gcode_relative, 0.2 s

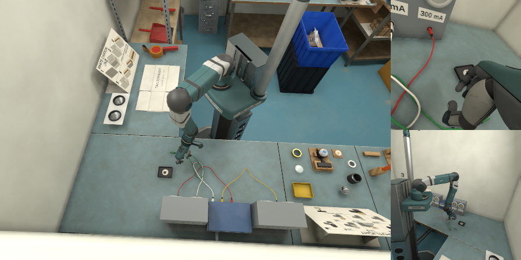R 389 165 62, -12 20 -97, 99 8 -10, 12, tips 17 28 106, 18 66 108, 6 44 74. Base. Camera 563 559 1267, -25 -40 -88, -85 52 1

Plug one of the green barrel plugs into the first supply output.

G91 G1 X-10.8 Y-46.8 Z-3.6 A-8.9 B-4.5 C9.1 S11.7
